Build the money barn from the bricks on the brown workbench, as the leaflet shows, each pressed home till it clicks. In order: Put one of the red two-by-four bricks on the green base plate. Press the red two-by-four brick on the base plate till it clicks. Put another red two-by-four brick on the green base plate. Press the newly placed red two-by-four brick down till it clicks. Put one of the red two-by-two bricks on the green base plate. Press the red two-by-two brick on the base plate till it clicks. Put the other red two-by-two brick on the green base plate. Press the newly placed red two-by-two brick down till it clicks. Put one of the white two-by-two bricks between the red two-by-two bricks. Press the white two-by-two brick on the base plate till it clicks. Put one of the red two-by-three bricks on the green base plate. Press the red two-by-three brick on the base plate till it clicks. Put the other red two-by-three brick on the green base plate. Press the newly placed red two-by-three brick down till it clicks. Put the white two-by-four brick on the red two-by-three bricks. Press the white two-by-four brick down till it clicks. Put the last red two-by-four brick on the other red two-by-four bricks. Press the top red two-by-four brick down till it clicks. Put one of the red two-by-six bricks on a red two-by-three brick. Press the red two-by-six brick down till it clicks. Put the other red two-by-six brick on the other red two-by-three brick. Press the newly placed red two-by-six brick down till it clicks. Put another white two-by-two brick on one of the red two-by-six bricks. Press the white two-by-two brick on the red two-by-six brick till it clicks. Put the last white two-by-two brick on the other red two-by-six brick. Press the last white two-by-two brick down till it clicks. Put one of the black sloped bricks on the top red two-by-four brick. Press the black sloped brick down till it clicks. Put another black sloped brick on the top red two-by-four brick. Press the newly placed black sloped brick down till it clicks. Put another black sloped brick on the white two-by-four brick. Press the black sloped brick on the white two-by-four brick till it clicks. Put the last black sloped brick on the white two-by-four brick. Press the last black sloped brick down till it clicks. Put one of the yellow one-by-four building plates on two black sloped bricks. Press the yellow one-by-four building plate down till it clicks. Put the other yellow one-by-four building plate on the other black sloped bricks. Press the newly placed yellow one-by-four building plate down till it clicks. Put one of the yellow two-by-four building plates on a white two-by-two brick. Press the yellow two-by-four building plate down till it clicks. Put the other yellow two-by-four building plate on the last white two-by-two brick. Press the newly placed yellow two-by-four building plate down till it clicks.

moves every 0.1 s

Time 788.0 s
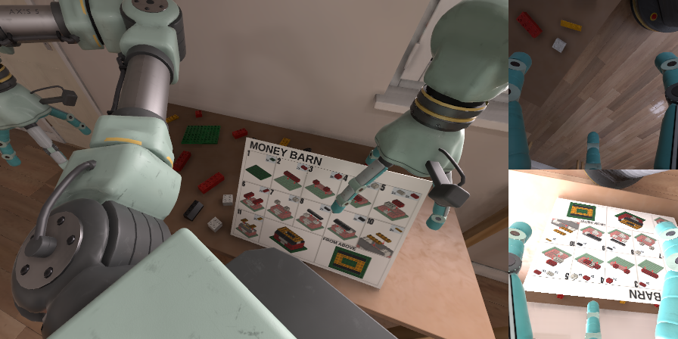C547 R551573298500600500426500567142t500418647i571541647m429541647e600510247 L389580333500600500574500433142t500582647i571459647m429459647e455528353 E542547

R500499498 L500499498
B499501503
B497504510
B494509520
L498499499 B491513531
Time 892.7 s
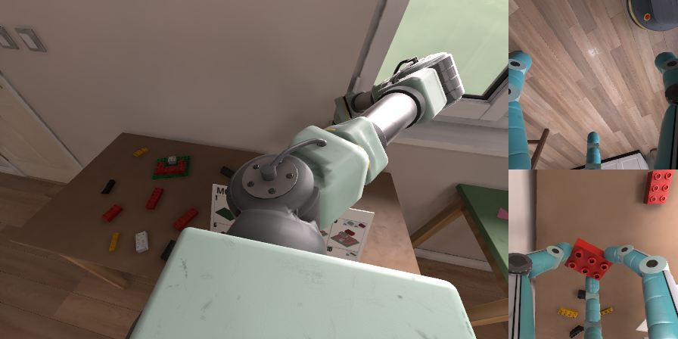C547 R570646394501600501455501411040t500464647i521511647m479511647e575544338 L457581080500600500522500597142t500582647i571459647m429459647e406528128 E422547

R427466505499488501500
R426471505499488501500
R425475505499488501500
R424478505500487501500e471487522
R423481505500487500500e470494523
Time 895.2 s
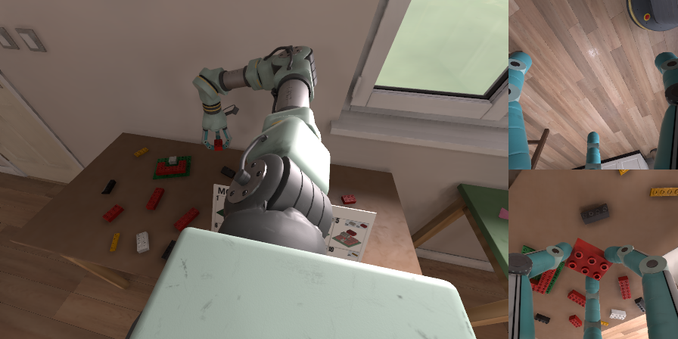C547 R464633403500600500511500401040t500464647i521511647m479511647e521552370 L457580080500600500522500598142t500582647i571459647m429459647e405528128 E422547

B538500500
B547499500
B554499500
B557499499
B558500499
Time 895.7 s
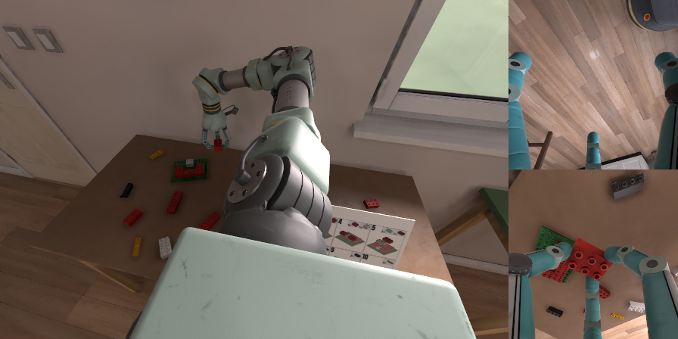C547 R464634403500600500511500401040t500464647i521511647m479511647e523552370 L457580080500600500522500597142t500582647i571459647m429459647e407528128 E422547

B557499500
B554499500
B547499500
B539500500
B529500500
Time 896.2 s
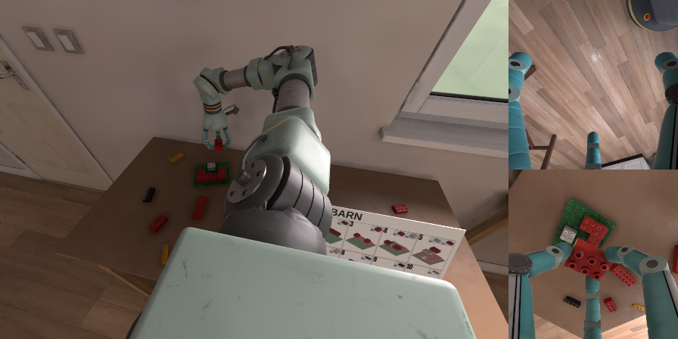C547 R466634402500600500511500401040t500464647i521511647m479511647e525552369 L458580080501600500522500597142t500582647i571459647m429459647e409528127 E422547

B518500500
hold
hold
hold
hold
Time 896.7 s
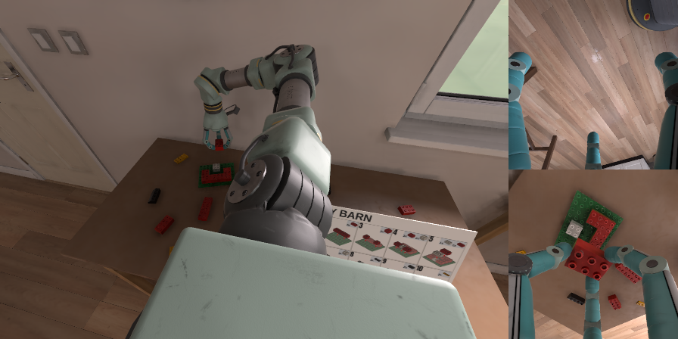C547 R465633403500600500511500401040t500464647i521511647m479511647e524551370 L458580080500600500522500598142t500582647i571459647m429459647e407528127 E422547

hold
hold
hold
hold
hold
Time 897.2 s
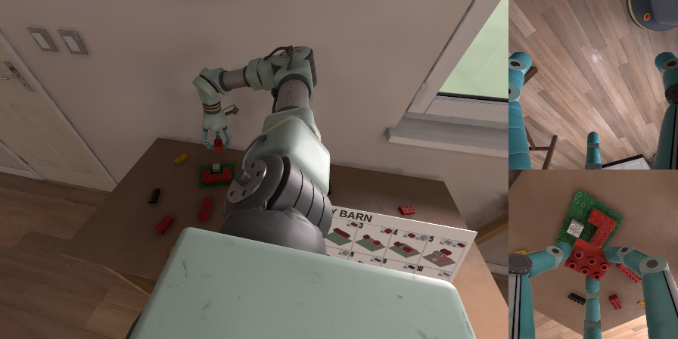C547 R465634403500600500511500401040t500464647i521511647m479511647e524552370 L457580080501600500522500597142t500582647i571459647m429459647e408528127 E422547

hold
hold
hold
hold
R501502499e499505500 L501503499e499504501
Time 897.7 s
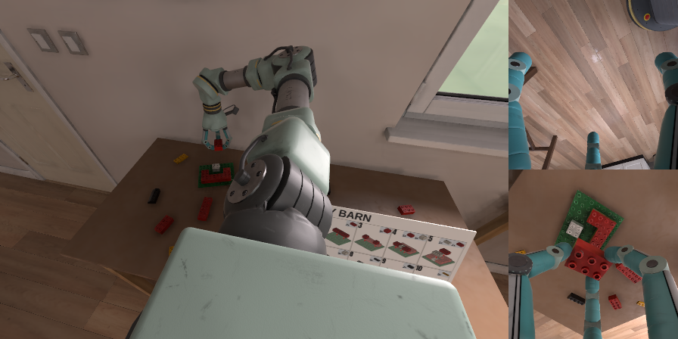C547 R465634403500600500511500401040t500464647i521511647m479511647e523552370 L457580080500600500522500597142t500582647i571459647m429459647e407528128 E422547

R501510499e499512500 L502511499e499511501
R502520499e499521500 L502521499e499521501
R501529499e498528500 L501529499e499529501
R501533499e498532500 L501534499e498533501
R500530499e498531500 L501531499e499531501
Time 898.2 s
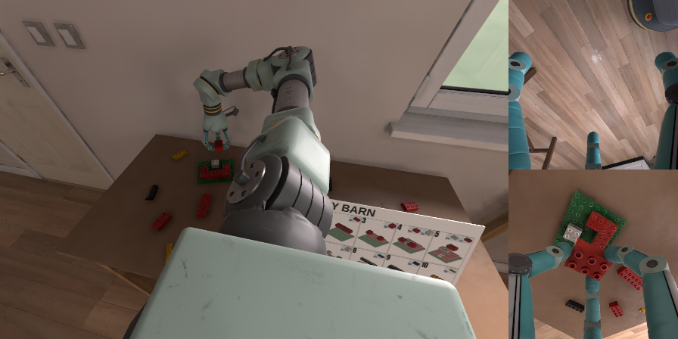C547 R465635403500600500511500401040t500464647i521511647m479511647e523552370 L457582080500600500522500598142t500582647i571459647m429459647e407529127 E422547

R501526500e499530500 L501528499e499528501
R501521500e500527500 L501522499e500524502
R502513500e501521500 L501514499e500518502
R501505499
hold
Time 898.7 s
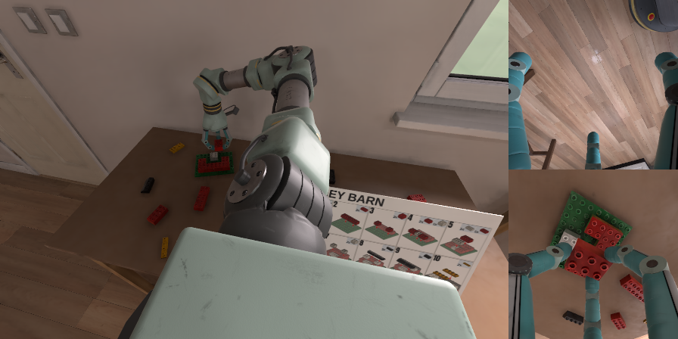C547 R465633403500600500511500401040t500464647i521511647m479511647e523552370 L457580080500600500522500597142t500582647i571459647m429459647e407528127 E422547

hold
hold
R501500499
hold
R500499500500498500500
R497497501500493500500
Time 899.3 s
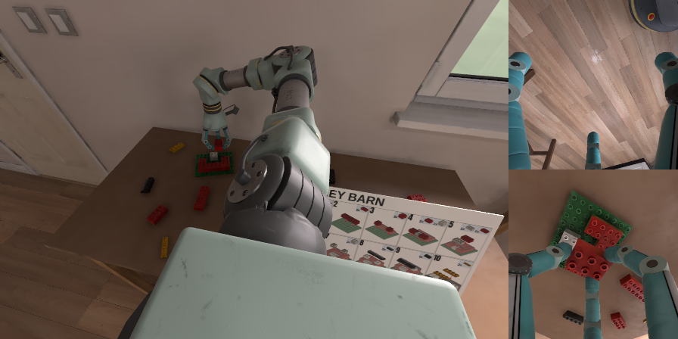C547 R465633403500600500511500401040t500464647i521511647m479511647e523552370 L457580080500600500522500597142t500582647i571459647m429459647e407528127 E422547

R492496503500484500500
R487498505500472500500
R482502507500460500500
R479507508500452500500
R476511509500447500500
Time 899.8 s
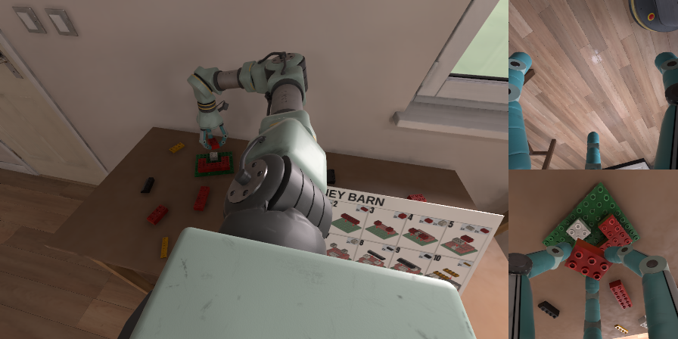C547 R459634405500600500550500413040t500464647i521511647m479511647e518556371 L457580080500600500522500597142t500582647i571459647m429459647e407528127 E422547

R475514510500446500500
R477516510501445500500
R480518508501445500500
R484518506501447500500
R489518504500452500500
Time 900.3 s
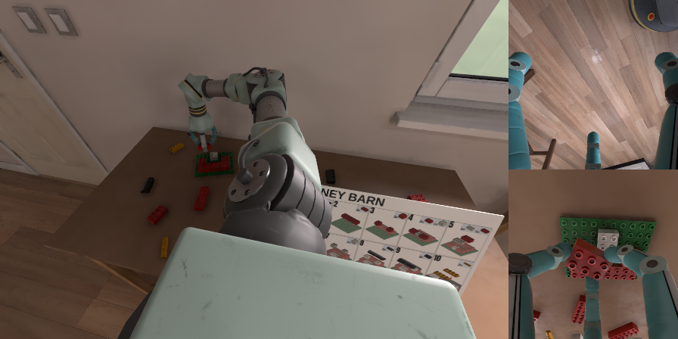C547 R450641409500600500596500473040t500464647i521511647m479511647e507565371 L457580080500600500522500597142t500582647i571459647m429459647e407528127 E422547

R492517503500460500500
R496517501500472501500
R498515500501484501500
R501510499
hold
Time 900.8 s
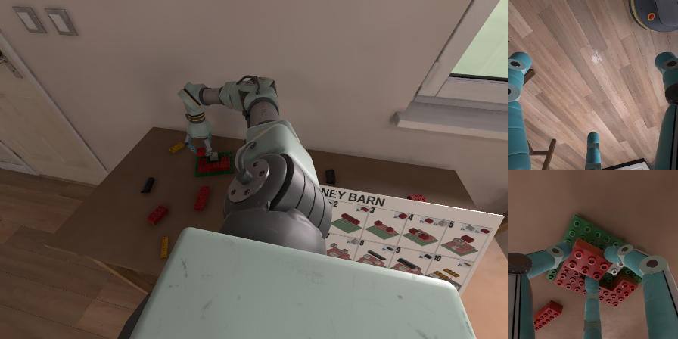C547 R448648410500600500599500512040t500464647i521511647m479511647e503569370 L457580080500600500522500597142t500582647i571459647m429459647e407528127 E422547

R501500499500500500500
hold
hold
R500499500
R500501500
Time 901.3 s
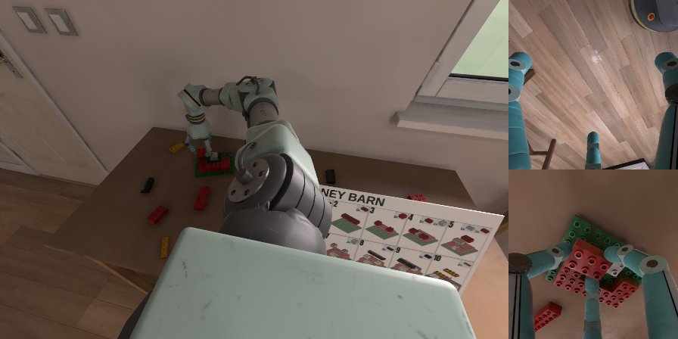C547 R448648410500600500599500512040t500464647i521511647m479511647e503569370 L457580080500600500522500597142t500582647i571459647m429459647e407528127 E422547

R500506500
R501512499
R501513498
R502510498
R502505498
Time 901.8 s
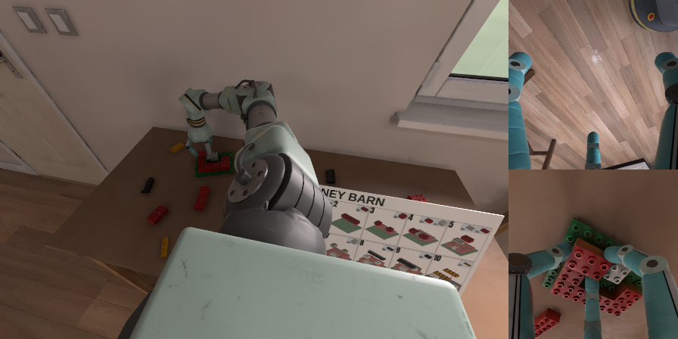C547 R447653410500600500599500512040t500464647i521511647m479511647e502571370 L457580080500600500522500597142t500582647i571459647m429459647e407528127 E422547

R502502499
R501502499
R501502499
R501502498
hold
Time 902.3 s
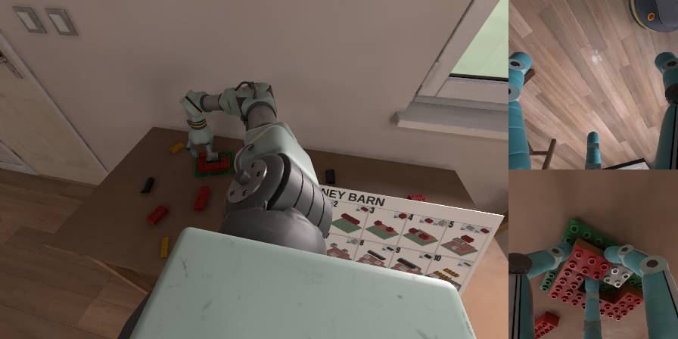C547 R448654410500600500599500512040t500464647i521511647m479511647e501572370 L457580080500600500522500597142t500582647i571459647m429459647e407528127 E422547

R501499499
R501499500
R500499500
hold
hold
R501499499
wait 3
Rt500488500i508505500m492505500
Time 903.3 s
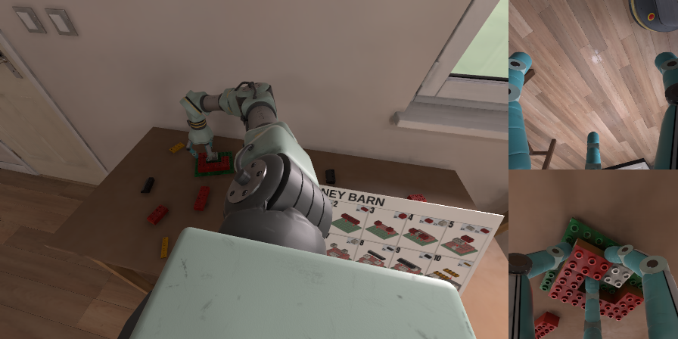C547 R448654410500600500599500512040t500464647i521512647m479511647e501572370 L457580080500600500522500597142t500582647i571459647m429459647e407528127 E422547

Rt500483499i507504499m493504499
Rt500483499
Rt500496500i506503500m494504500
Rt500506500i502501500m498502500
Rt500508501m500501501
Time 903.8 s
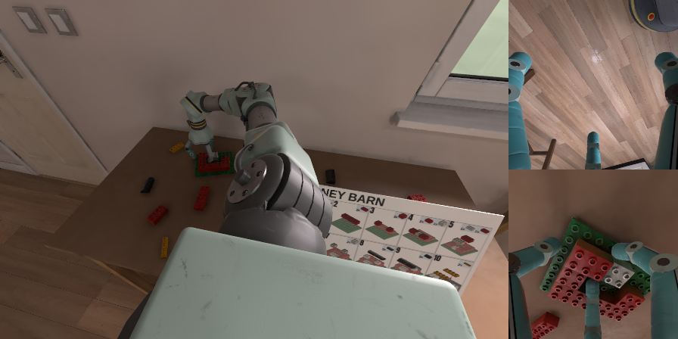C547 R448655410500600500599500512060t500452646i529516646m471516646e501572370 L457580080500600500522500597142t500582647i571459647m429459647e407528127 E422547

Rt500506500i499500500
hold
Rm501500500
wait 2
R501493499
R501488499
R500483500
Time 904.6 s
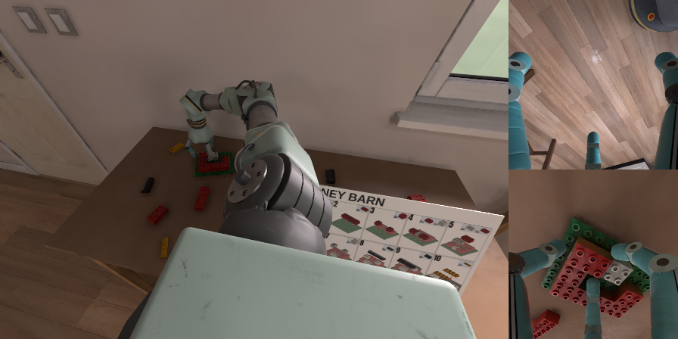C547 R448653410500600500599500512057t500456646i528516646m472516647e502572370 L457580080500600500522500597142t500582647i571459647m429459647e407528127 E422547

R500483499
R498486499
R498490499
hold
hold
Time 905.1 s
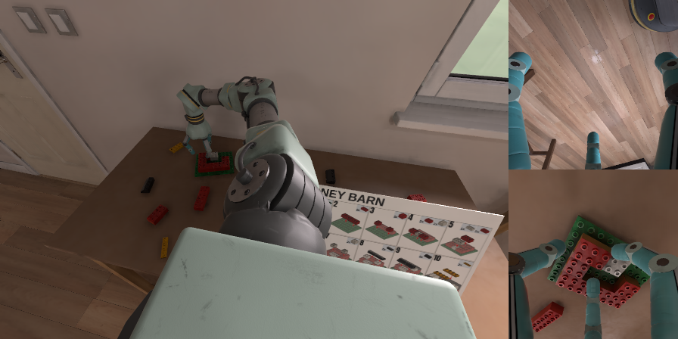C547 R447648410500600500599500512057t500456646i528516646m472516647e502570370 L457580080500600500522500597142t500582647i571459647m429459647e407528127 E422547

hold
R501498499t500509500i492495500m508495500
Rt500508504i494496502m506496502
Rt500508504i494496502m506496502
Rt500508503i493497501m507496501
Rt500513500i493496501m508496500
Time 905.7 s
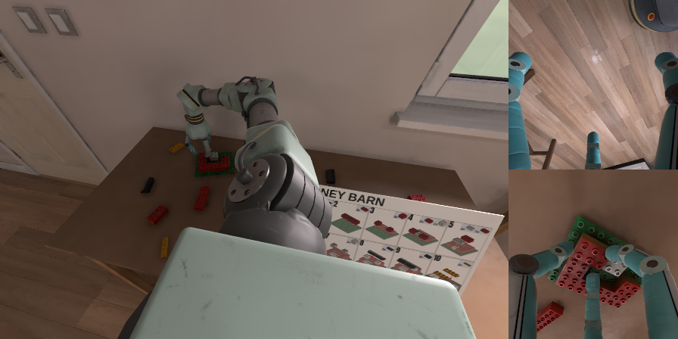C547 R447648410500600500599500512040t500466650i521512648m479512649e502570370 L457580080500600500522500597142t500582647i571459647m429459647e407528127 E422547

Rt500515499i492496500m509495499
Rt500516498i491495499m510495498
Rt500516497i490494497m510494497
Rt500514497i491495497m508495498
Rt500509497
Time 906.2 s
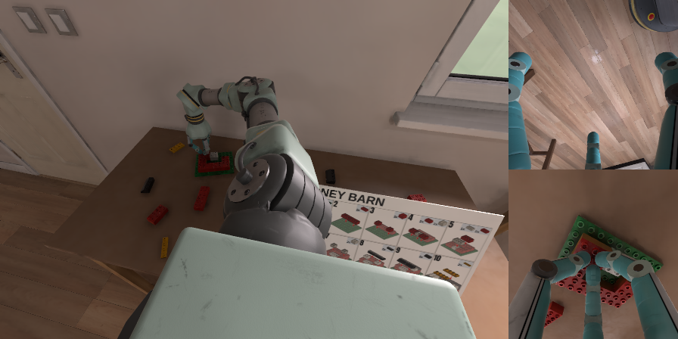C547 R447648410500600500599500512004t500490647i509505647m492504646e502570370 L457580080500600500522500597142t500582647i571459647m429459647e407528127 E422547

hold
Rt500502499m502499499
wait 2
R501503500
R502507500
R502512499
R501514499
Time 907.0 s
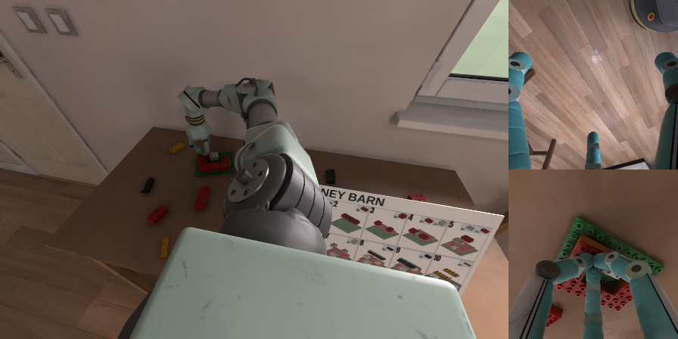C547 R447650410500600500599500512000t500492647i507504646m493504646e502570370 L457580080500600500522500597142t500582647i571459647m429459647e407528127 E422547

R501516499i497498499m502499499
R500518499i496498499m503499499
R500516499i494498498m504499499
R500514499i494499499m505500500 L500498503
R499508499i493500499m506501500
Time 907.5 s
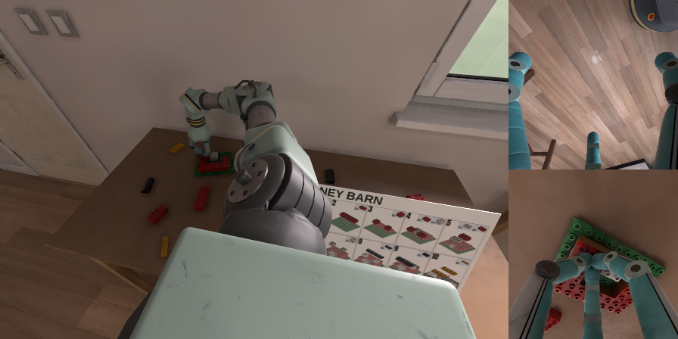C547 R447651411499600501599501512000t500491647i506502645m494502645e501572372 L457581081500600500522500597142t500582647i571459647m429459647e406528129 E422547

R499502499i492500500m507502501
R499501499
hold
Ri500499498m501500498
R501503498i500499498
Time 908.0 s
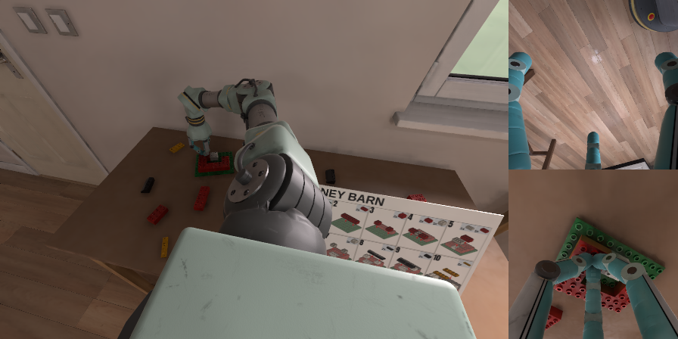C547 R447650410500600501599500512000t500491647i506504647m494504647e501571371 L457580080500600500522500597142t500582647i571459647m429459647e407528128 E422547

hold
hold
Ri498499499
R501497499t500492500i509505501m492505501
R501488499t500484500i519511500m485509501
R501475499t500480500i525515500m478513501
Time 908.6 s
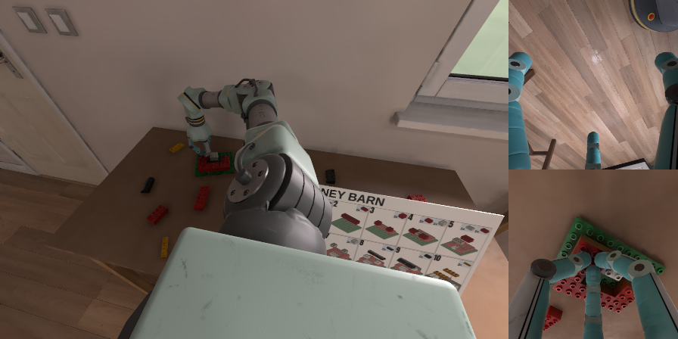C547 R447650410500600500599500512013t500485647i513507646m488507646e502570370 L457580080500600500522500597142t500582647i571459647m429459647e407528127 E422547

R500461499t500478500i525515500m475514500
R501455499t500477500i519511500m479512500
R501457499
R501467499i505502500
R501480499m498501500
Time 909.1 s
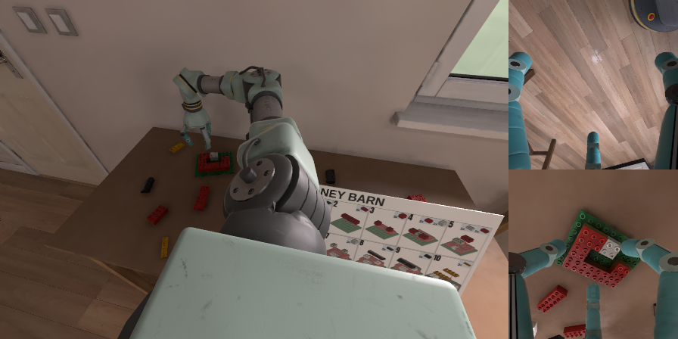C547 R447635410500600500599500512073t500456647i539522646m462522647e505564371 L457580080500600500522500598142t500582647i571459647m429459647e407528127 E422547

hold
R501497500
hold
hold
B499500499
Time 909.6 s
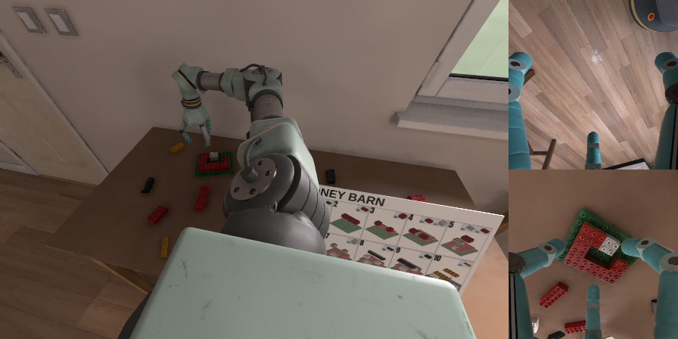C547 R447633410500600500599500512074t500455647i539522646m461522647e506563371 L457580080500600500522500597142t500582647i571459647m429459647e407528127 E422547

B492502489
B480506472
B467511453
B459514441
B457515438
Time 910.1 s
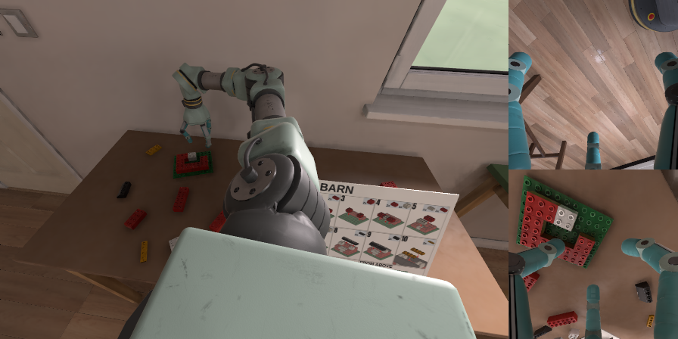C547 R449633409500600500599500512074t500455647i539522646m461522647e508563370 L459580080500600500522500597142t500582647i571459647m429459647e409528125 E422547

B461513445
B471509460
B485504479
hold
hold
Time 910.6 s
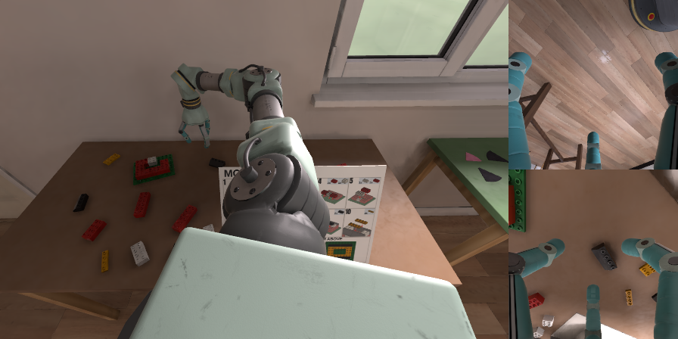C547 R446633410499600500599501512074t500455647i539522646m461522647e503564372 L456581080500600500522500598142t500582647i571459647m429459647e405528129 E422547

hold
hold
hold
hold
hold
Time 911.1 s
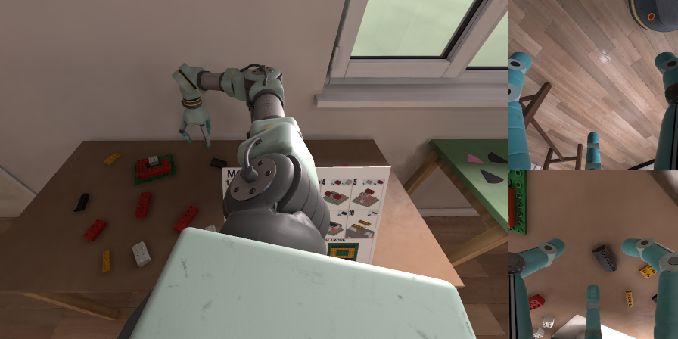C547 R447633410500600500599500512074t500455647i539522646m461522647e505563371 L458580080500600500522500598142t500582647i571459647m429459647e407528127 E422547

hold
hold
hold
hold
hold
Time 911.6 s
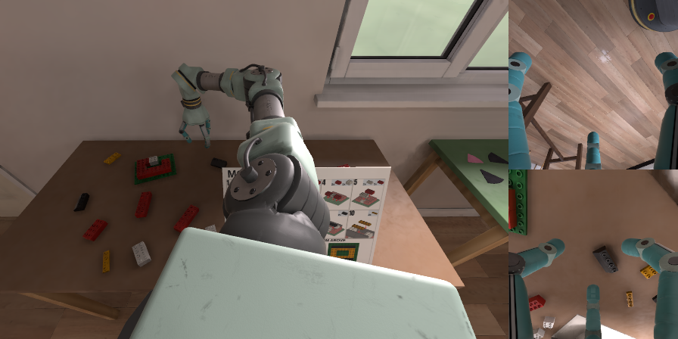C547 R447633410500600500599500512074t500455647i539522646m461522647e506563371 L457580080500600500522500597142t500582647i571459647m429459647e407528127 E422547

R511490498t500501500i499500500m501500500
R522482497500499500500
R542477495
R559478493500498500500
R573482491500498500500
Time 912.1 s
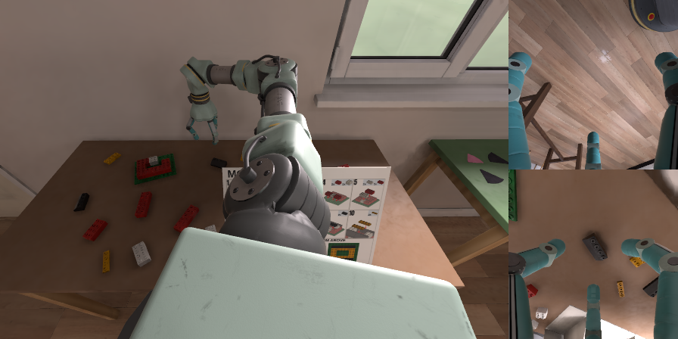C547 R458627408500600501599500513073t500456647i538522646m462522647e517556371 L457580080500600500522500597142t500582647i571459647m429459647e408528127 E422547

R579486491500497500500
R581489490499497500500e559457481
R581492490499497500500e556463477
R581494490499497500500e554469474
R582497491499497500500
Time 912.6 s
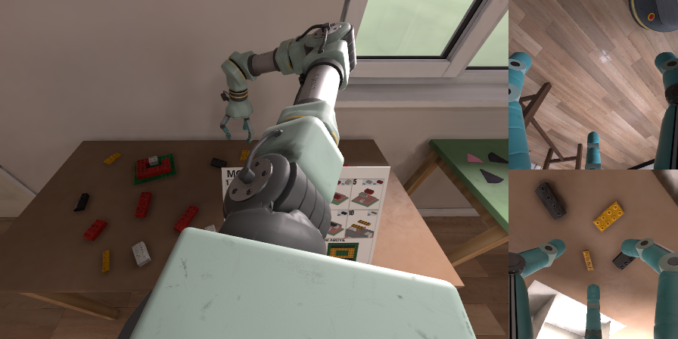C547 R490623405500600501598500518073t500456647i538522646m462522647e541539363 L457580080500600500522500597142t500582647i571459647m429459647e407528128 E422547

R582498491500497500500
R582500491500497500500
R582501490500497500500e542487469
R582502490500497500500e540493469
R582504491499497500500e537497469
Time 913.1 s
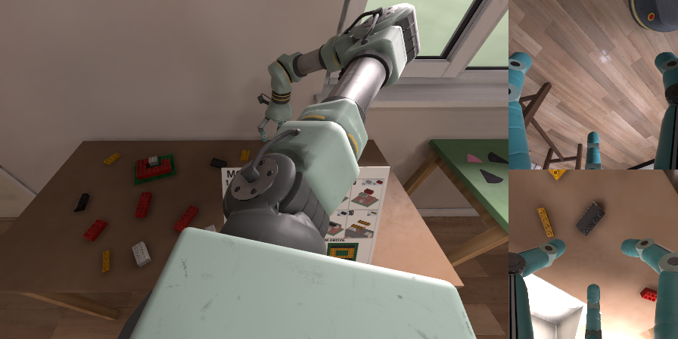C547 R524624401500600501598500522073t500456647i538522646m462522647e560531350 L457581080500600500522500597142t500582647i571459647m429459647e407528128 E422547

R581506491500497500500e534500470
R581508491500497500500e531504472
R581509491500497500500e529508473
R581512491e526512476
R580515491500497499500e523517479
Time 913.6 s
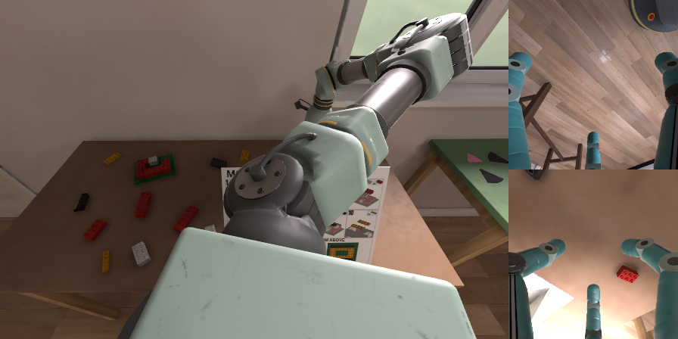C547 R557627397499600500597501526073t500456647i538522646m462522647e573533338 L457580080500600500522500597142t500582647i571459647m429459647e406528128 E422547

R579519491500497499500e521523481
R577523491500497499500
R569529492500497500500
R558532493500497500500
R541534495
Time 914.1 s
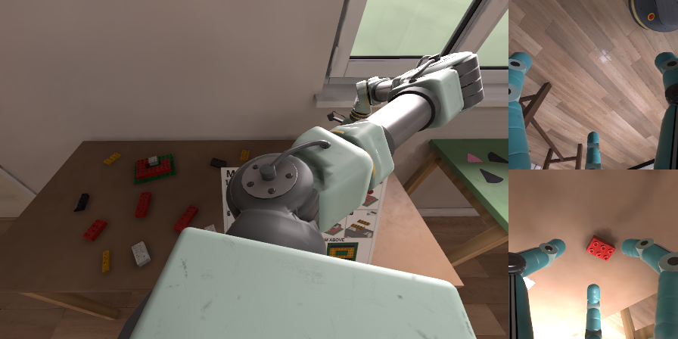C547 R587638393499600500595501530073t500456647i538522646m462522647e580545332 L457580080500600500522500597142t500582647i571459647m429459647e406528128 E422547

R525531497
R511521499500499499500
R504510500
hold
hold
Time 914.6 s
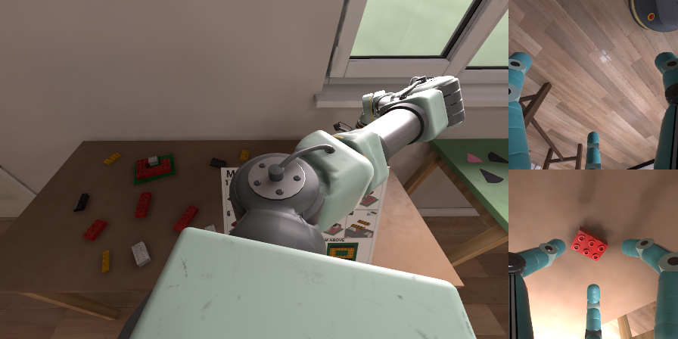C547 R594646393500600500595500532073t500456647i538522646m462522647e580553333 L457580080500600500522500597142t500582647i571459647m429459647e406528128 E422547

hold
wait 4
R500503500
R499509500
R499517500
R499523500
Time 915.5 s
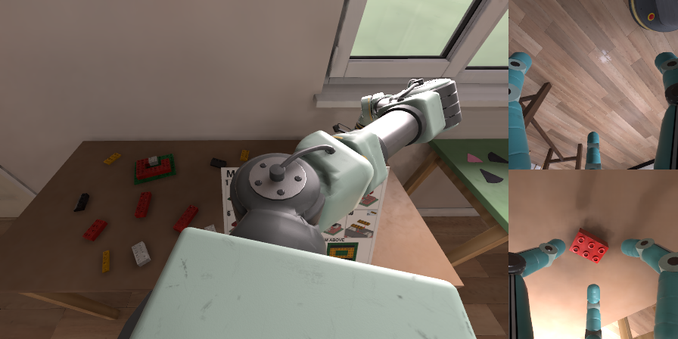C547 R593649393500600500595500531073t500456647i538522646m462522647e579555334 L457580080500600500522500597142t500582647i571459647m429459647e406528128 E422547

R500524500
R500520501
R500513500
hold
hold
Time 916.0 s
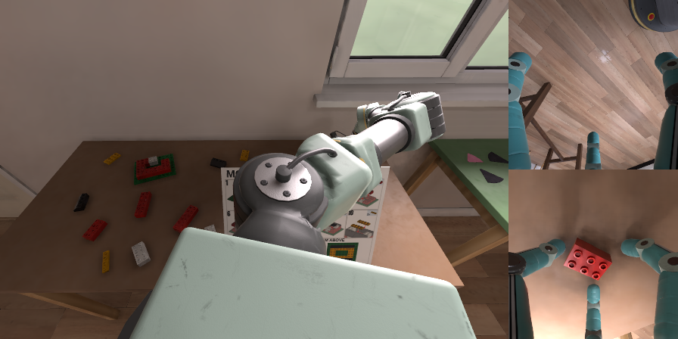C547 R593657393500600500595500532073t500456647i538522646m462522647e578562335 L457580080500600500522500597142t500582647i571459647m429459647e406528128 E422547

hold
Rt500509500i491495500m509495500
Ri492495502m509495501
Rt500507500i492495502m509495501
Ri491495501m509494501
Ri489494499m510494499
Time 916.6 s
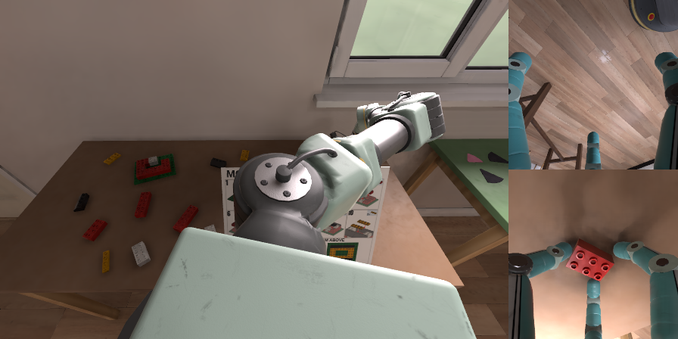C547 R593657393500600500595500531053t500464647i529517648m472517648e578562335 L457580080500600500522500597142t500582647i571459647m429459647e406528128 E422547

Ri490494499m509495499
hold
Ri495497499m504497499
Ri493497497m506497498
Rt500501499i491496496m508496497
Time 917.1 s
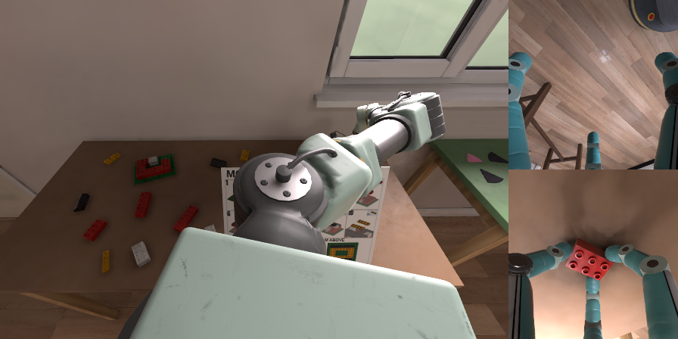C547 R593657393500600500595500531042t500464647i522512648m478512647e578561335 L457580080500600500522500597142t500582647i571459647m429459647e406528128 E422547

Ri489496495m510496497
Rt500503498i488497495m512496496
Ri488497495m514497496
hold
R500492500
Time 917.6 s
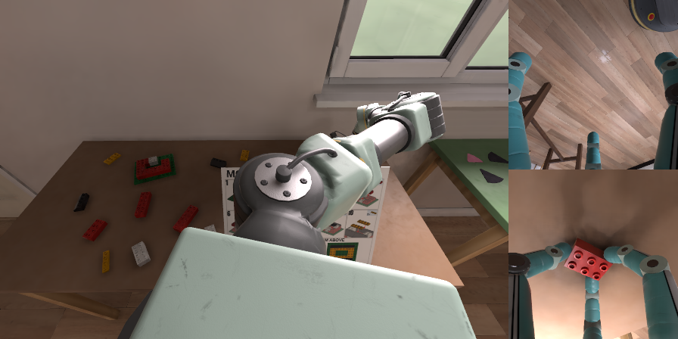C547 R593657393500600500595500531040t500463646i521511646m478511647e578561335 L457580080500600500522500597142t500582647i571459647m429459647e406528128 E422547

R500479500
R496463500500502500500
R487450501500506500500
R472446503500515500500e501452496
R456450506500527500500e496455500
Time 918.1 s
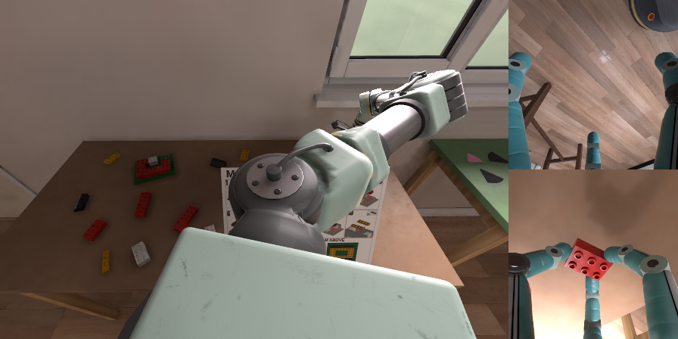C547 R590643393500600500597500526040t500464646i521511646m478511647e579549334 L457580080500600500522500597142t500582647i571459647m429459647e406528128 E422547

R443459508500537500500
R435468509500545500500
R431474510500549501500
R429479510500551501500 L500499500
R428483510500552501500
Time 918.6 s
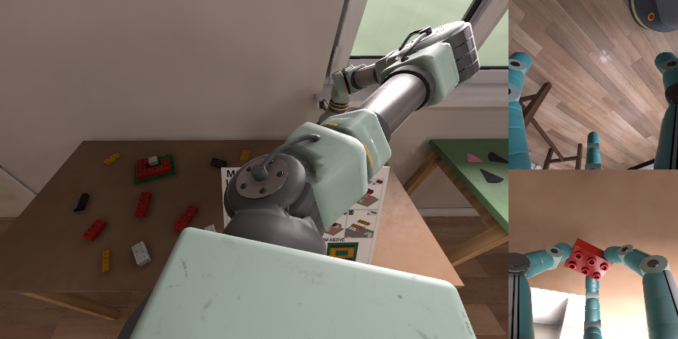C547 R564629398500600500594500466040t500464646i521511646m478511647e573534338 L457580080500600500522500597142t500582647i571459647m429459647e406528128 E422547

R428486509500552501500e473486524
R428488510500552501500e472491524
R428490510500552501500e471496525
R428492510500552500500e467498527
R427494509500552500500e466502527
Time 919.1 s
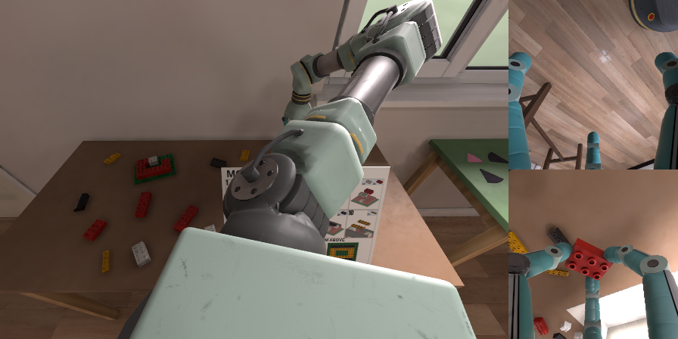C547 R534624402500600500546500411040t500464646i521511646m478511647e561529348 L457580080500600500522500597142t500582647i571459647m429459647e406528128 E422547

R427495509500552500500
R427496510500552501500
R428497510500552501500
R428498510500552501500
R428500510500552500500e459526525
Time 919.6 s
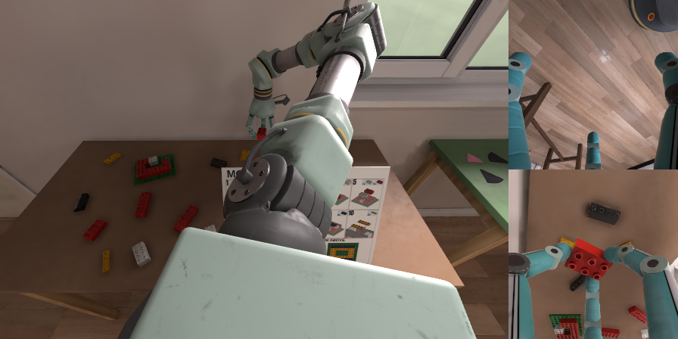C547 R504623407500600500474500403040t500464646i521511646m478511647e545533360 L457580080500600500522500597142t500582647i571459647m429459647e407528128 E422547

R427502510500552500500
R427503510501552500500
R428505510501551500500
R429508509501550501500
R432512509500549501500
